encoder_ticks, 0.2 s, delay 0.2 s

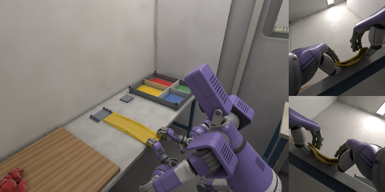R joints 63 42 -85 115 -80 -66 111, 488 -36 818, 89 27 -37, 35 11 93, 27, tips 15 27 124, 21 68 125, 4 69 125, -12 67 122. L joints 80 45 -106 115 -75 -78 119, 493 61 817, 89 -28 -36, -34 11 -93, 18, tips 16 -32 123, 21 -63 125, 4 -66 125, -13 -63 122. Torso joints 331. Base. Camera -30 791 1760, 53 -67 -52, -80 -60 -2
2759,2529,1077,3360,1139,1294,3317,27,15,27,124,21,68,125,4,69,125,-12,67,122,2962,2559,837,3358,1198,1157,3401,18,16,-32,123,21,-63,125,4,-66,125,-13,-63,122,331,0,0,2048

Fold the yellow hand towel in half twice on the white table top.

2759,2529,1077,3360,1139,1294,3317,26,15,26,124,21,67,125,4,68,125,-12,68,122,2962,2559,837,3358,1198,1157,3401,26,15,-26,124,21,-67,125,4,-67,125,-13,-68,122,331,0,0,2048
